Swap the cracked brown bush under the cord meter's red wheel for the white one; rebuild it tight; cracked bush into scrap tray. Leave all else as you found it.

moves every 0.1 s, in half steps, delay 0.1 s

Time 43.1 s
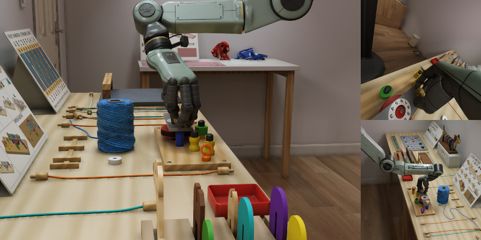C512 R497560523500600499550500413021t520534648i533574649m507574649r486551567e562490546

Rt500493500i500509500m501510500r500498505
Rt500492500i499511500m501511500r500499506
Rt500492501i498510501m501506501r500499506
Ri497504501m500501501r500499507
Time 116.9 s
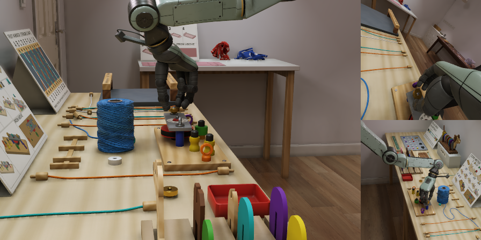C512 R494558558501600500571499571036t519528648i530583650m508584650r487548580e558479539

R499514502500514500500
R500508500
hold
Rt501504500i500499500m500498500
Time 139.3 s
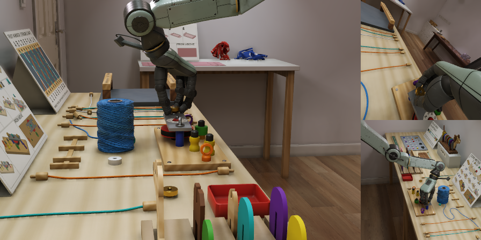C512 R493560558501600499574500567020t519537648i530576650m508577648r487549571e554475539

R503500503500454500500r500501497
R503500503502442501500
R503500503502432501500
R503500503500426500500t504525492r500502499
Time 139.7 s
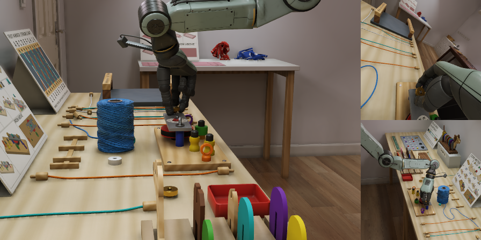C512 R493560558501600500544500590020t519537649i530576650m508577648r487550568e565485538

R501500504500424500500
R501500504501420502500
R501500502501420502500
R501500502501422502500
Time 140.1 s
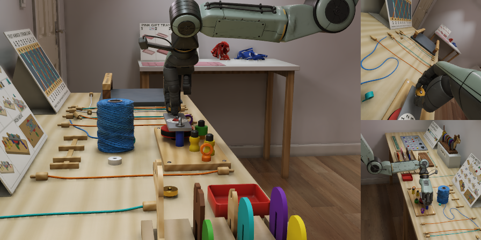C512 R493560558501600500485500599020t519537649i530575650m508577648r487552567e584497539

R499500504501422502500
R499498504501428502500
R499498504501434502500
R499498504499438502500
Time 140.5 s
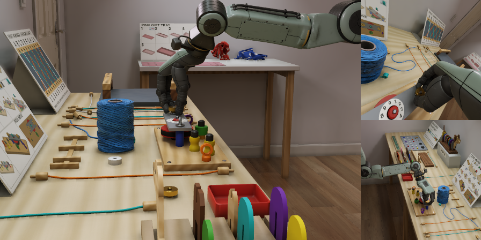C512 R494559558502600501435501576020t519537649i530575650m508577648r487552567e600503542

R499498502499440502500
R497498503501442502500
R497500503501444502500
R497500503499446502500
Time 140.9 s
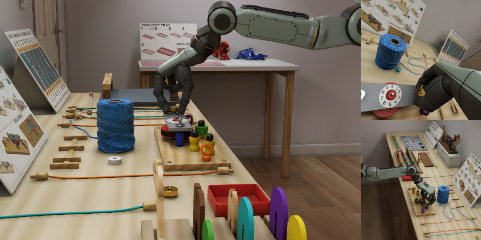C512 R494559558501600501410501544020t519537649i530575650m508577648r487552567e608505545

R497498503499446502500
R496500501499446502500
R496500501499446502500
R496498501500446500500
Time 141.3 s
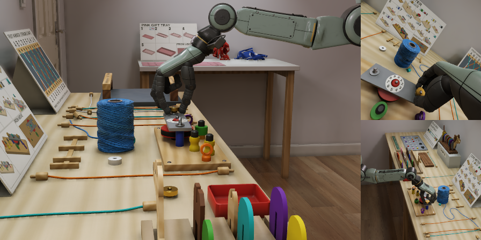C512 R494560558500600501400500498020t520537649i530575650m508577648r487552567e609505548

R496500501500444500500
R496500501498442501500
R496498501498440501500
R496500501500434500500
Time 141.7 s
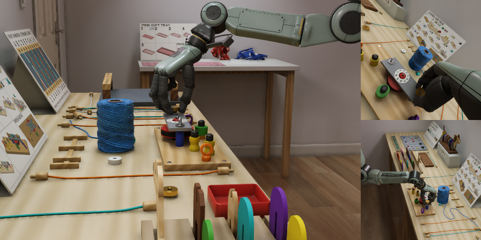C512 R494559558500600501410500457020t520537649i530575650m508577648r487552567e603504551

R496500501500428500500
R496498499498426499500
R496498499498422499500
R496500499500420500500
